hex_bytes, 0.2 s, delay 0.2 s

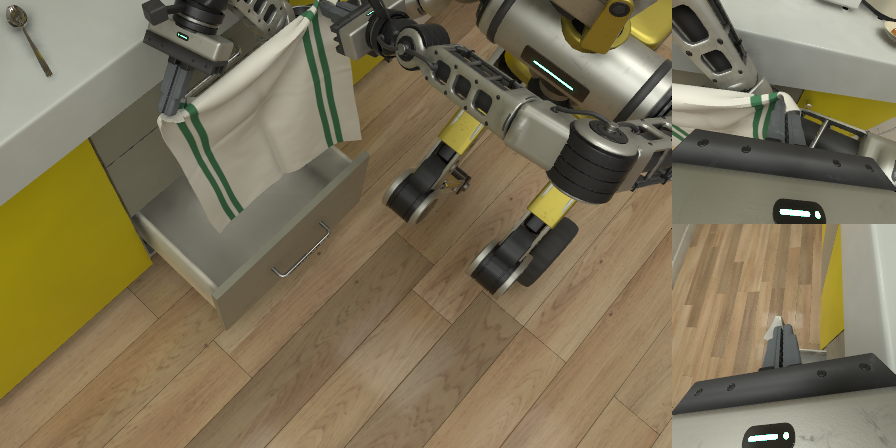R -188 879 557, -34 68 -65, -88 1 47, 2. L 48 882 750, -60 44 67, 75 0 67, 2. Camera 1765, 6 92 39, 100 -6 0

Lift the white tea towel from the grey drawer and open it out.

800800800800800800FFF800800800800800800FFF
